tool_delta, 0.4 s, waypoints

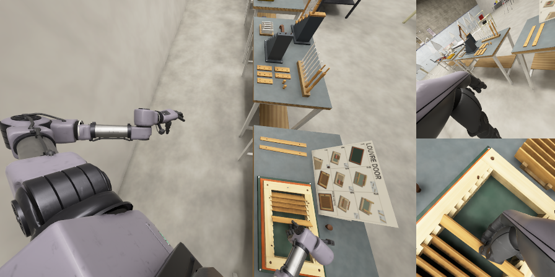R 477 907 -128, 10 70 70, -5 71 -70, 0, tips 15 39 124, 21 54 125, 5 53 125, -12 42 56, -28 40 51. L -188 695 384, 0 100 0, -67 0 -74, 96, tips 15 12 123, 26 -105 124, 5 -106 125, -16 -106 122, -40 -102 103. Base. Camera 954, 0 92 40, 100 0 0

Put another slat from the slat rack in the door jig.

R499500502500501500500t505528487i499483492m500486492r500500500l500500501 L500500500 B500500500
